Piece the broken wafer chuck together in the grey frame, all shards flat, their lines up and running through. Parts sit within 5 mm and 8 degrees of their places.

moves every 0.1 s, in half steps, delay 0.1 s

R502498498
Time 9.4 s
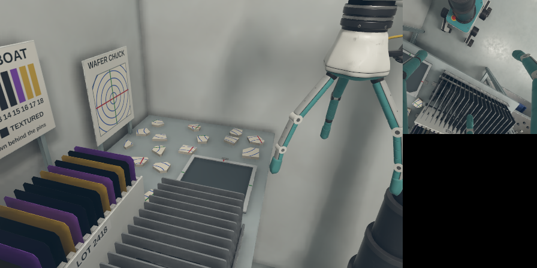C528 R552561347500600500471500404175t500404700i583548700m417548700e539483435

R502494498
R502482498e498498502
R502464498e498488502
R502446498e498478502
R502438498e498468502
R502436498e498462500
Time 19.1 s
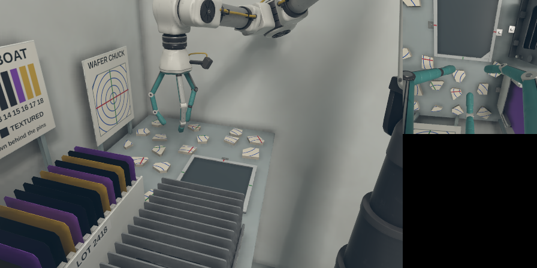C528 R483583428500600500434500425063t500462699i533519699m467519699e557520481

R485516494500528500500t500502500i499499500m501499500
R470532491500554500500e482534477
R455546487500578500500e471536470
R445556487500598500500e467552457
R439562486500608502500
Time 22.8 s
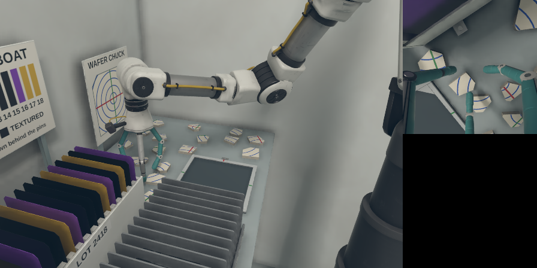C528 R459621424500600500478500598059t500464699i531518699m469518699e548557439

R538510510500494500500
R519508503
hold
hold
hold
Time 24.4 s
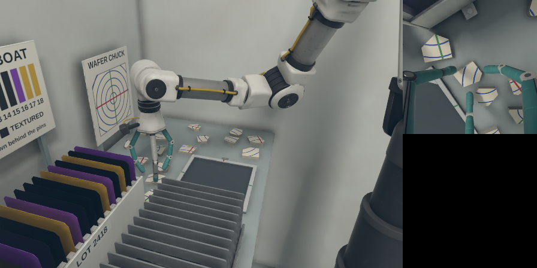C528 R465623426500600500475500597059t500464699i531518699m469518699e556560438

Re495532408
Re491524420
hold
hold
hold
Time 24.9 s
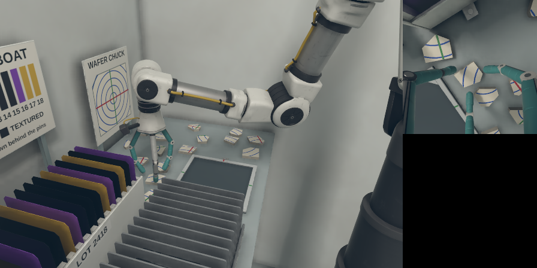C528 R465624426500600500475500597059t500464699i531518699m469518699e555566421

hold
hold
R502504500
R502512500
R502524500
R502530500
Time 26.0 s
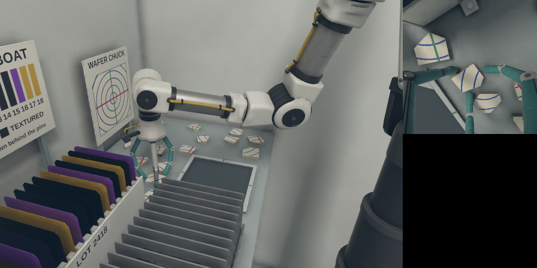C528 R465629426500600500475500597059t500464699i531518699m469518699e556567420

hold
R502498500t500499500
R502496500
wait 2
Rt500502500i498499500m502499500
Rt500505500i496498500m504498500
hold
Rt500505500i496498500m504498500
Rt500505500i496498500m504498500
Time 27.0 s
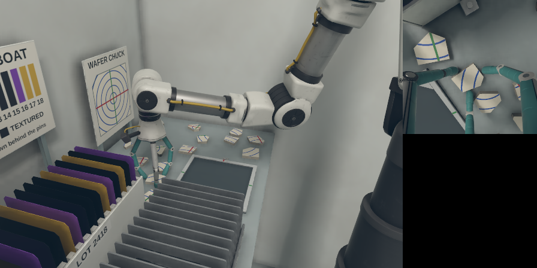C528 R465629426500600501475499597052t500468699i528516699m472516699e556567420

Ri496498500m504498500
Rt500499500i496498500m500500501
Rt500504499i494497499m506497499
Rt500510498i489493497m513493497
Rt500515496i484491495m518489494
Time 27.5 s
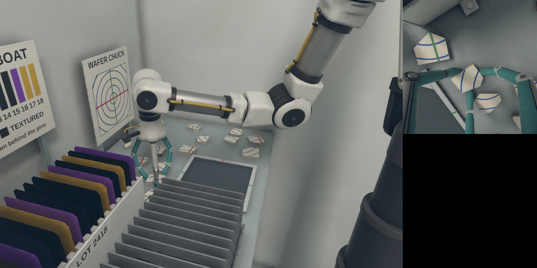C528 R465629426500600501475499597045t500471699i524514699m474515700e556567420

R502494498
R502480498i484491495
R508462499500494500500t500512497
R539450506500474500500
R577446512500450500500
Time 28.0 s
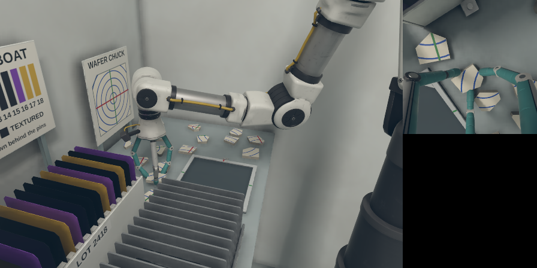C528 R465627426500600501474499597042t500473699i523513699m476515699e556567420

R614460518500428500500
R637474522498416500500
R646488523498412498500
R648494523498410498500e644452600
R650496522500410498500i484492495m516487494e644436600
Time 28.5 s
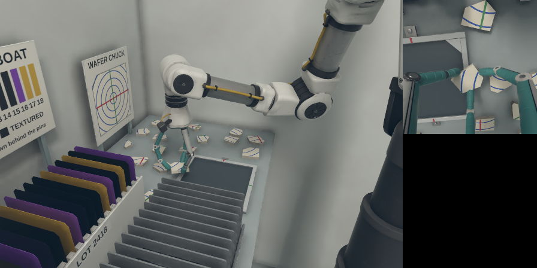C528 R485621430499600501435499576042t500473699i523513699m476515699e576565433

R650496522500410498500
R650496522500410498500
R647496521498412498500
R635500519498420498500
R614506516500430498500
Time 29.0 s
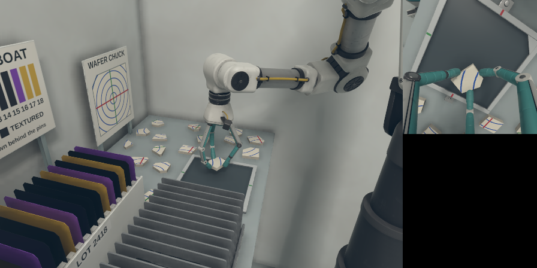C528 R515621435500600500403499524042t500473699i522514699m475514699e605550451

R579514512500448498500
R548518506500466498500
R523516502500482498500
hold
R502502498500496500500
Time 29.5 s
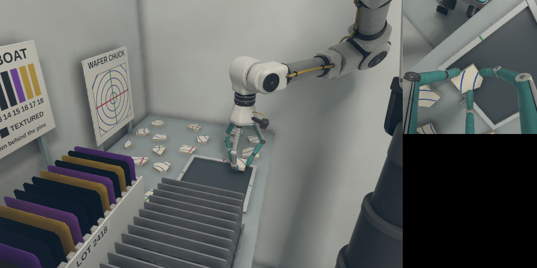C528 R530623437500600500401500490042t500473699i522514699m475514699e618537459

hold
R500498498i486491496m518489494
hold
hold
R499504496
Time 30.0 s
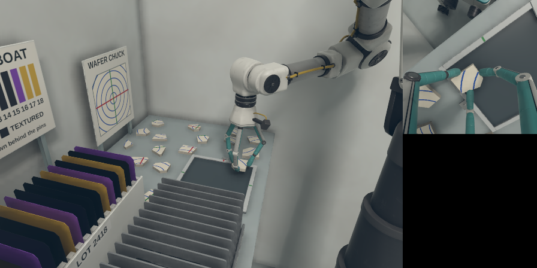C528 R531624437500600500401500488042t500473699i523513699m476515699e618536459

R497508492
R497518492500498502500
R497522494
R499522496
R501516496500498500500
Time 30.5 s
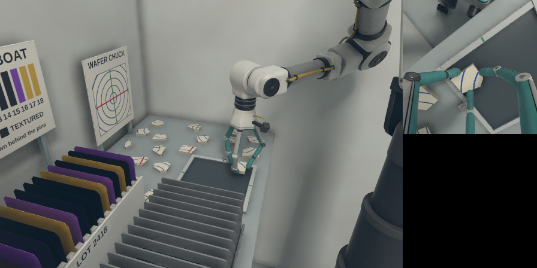C528 R530626437500600500401500487042t500473699i523513699m476515699e618537458

R501510496i485492495m516488494
hold
R500500498
hold
hold
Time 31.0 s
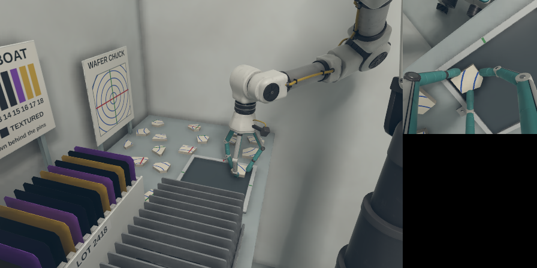C528 R530629436500600500401500486042t500473699i522514698m475515699e618538458

hold
hold
R498500498
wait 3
Rt500506499i493496498m508494498
Rt500501500i500500501m500500501
Rt500499500i501501500m499501500
Rt500499500i501501500m499501500
Rt500498500i501501500m498501500
Rt500498500i502501500m498501500
Rt500497500i503502500m497502500
Rt500497500i503502500m496502500
Ri503502499
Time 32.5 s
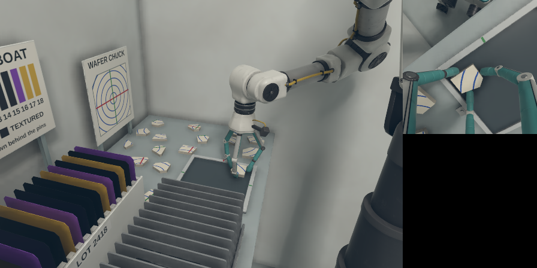C528 R530629436500600500401500486049t500469699i526515699m473516699e617538458

hold
R500498498503500495500t500499500i501500500
R500494498508500487500i499499500
R500490500513500480500
R500486500514500475500i500500501m500500501
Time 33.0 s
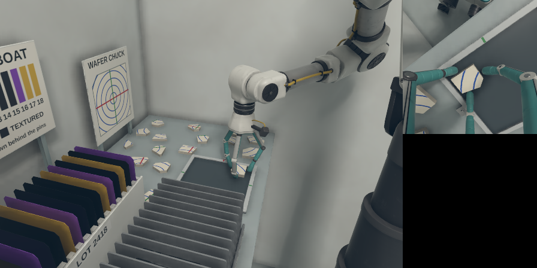C528 R530628436502600501401502486054t500467699i528517698m470518699e616539458

R502486500513500478500i501501501m501499500
R508490499510500484500i502501501m501499500
R514494502
R523496502
R527498502
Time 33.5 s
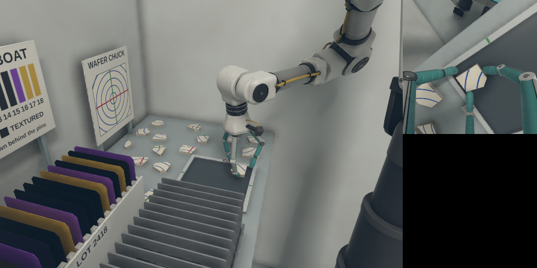C528 R532627437515599509402516487055t500466699i529517699m470517699e607542460

R529498501
R524498500
R518498501
R512498500
hold
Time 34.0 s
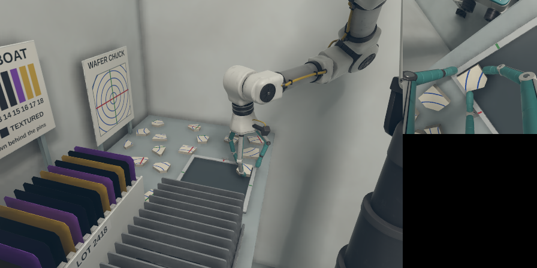C528 R537627438515598509402516487055t500466699i530518699m470517699e611540460

hold
Ri499499500
hold
Ri498498500
hold
R496490499500504500500t500498501i499498500m499501501
R490476500500510500500
R468466513503528504500
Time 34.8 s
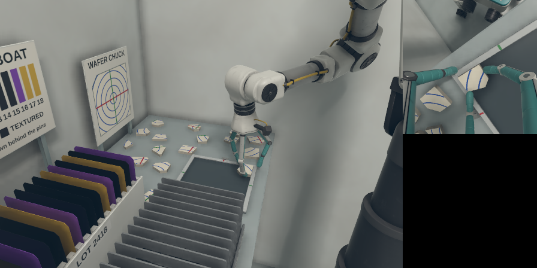C528 R538626438515598509402516487057t500466699i531518700m470517699e612539460

R435466537506554509500
R408474559508576511500i500501500
R389484575508590513500i501501500
R382490582508596513500
R380494584508600513500
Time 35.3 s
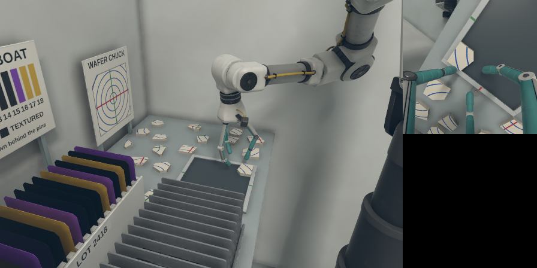C528 R525621446513599507403511523058t500464700i530517700m469518700e606546455

R380496586508600513500
R380498586506600513500
R380498586506600513500
R380496586504600512500e372524474
R380496586504600512500e365512479
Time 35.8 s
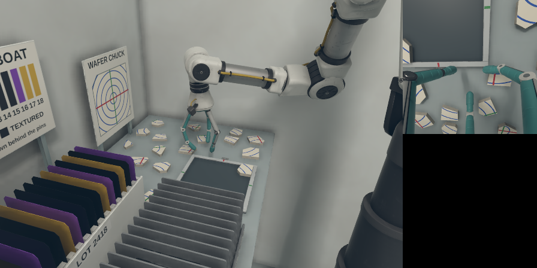C528 R500621463508600504440502580058t500464700i531517700m469518700e585558447

R380496586504600512500e362500484
R382496586504600510500
R382496586504600510500
R390496583501594508500
R400500573501584508500
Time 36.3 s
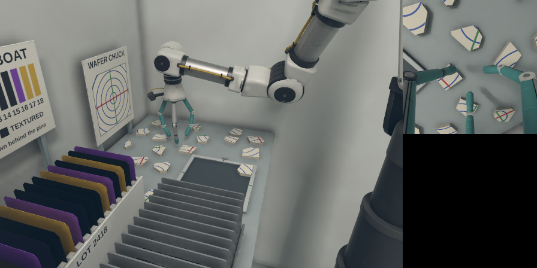C528 R476621481504600501506499600058t500464700i531517700m469518700e557558443

R424506557501568508500
R451512536503548506500
R477514518503528504500
R491508508
hold
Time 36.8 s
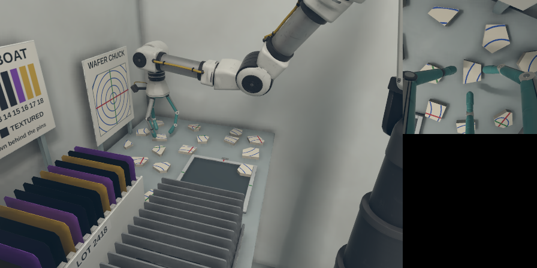C528 R461623492501600499548500588058t500464700i531517700m469518700e538552442

hold
hold
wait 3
R504496497
R506496497
hold
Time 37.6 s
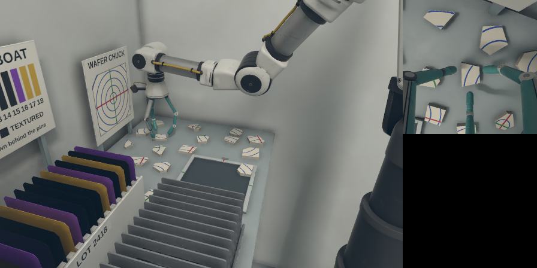C528 R460624492500600500550500587058t500464700i531517700m469518700e538552442

hold
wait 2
R502502500
R502508500
R502518502
R504524499500502500500
